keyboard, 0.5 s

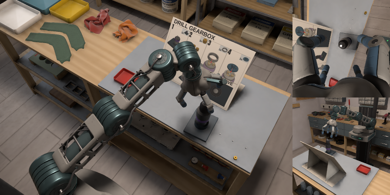R 162 804 605, 29 94 17, -89 33 -32, 129, tips 0 -74 157, 74 0 157, 0 74 157, -74 0 157. Camera 1063, -5 80 60, 100 6 0

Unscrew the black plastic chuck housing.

> d8 f21 w3 k5 q5 j5 x19 thumb 0 8 0 index -11 0 0 middle 0 -12 1 ring 12 0 1
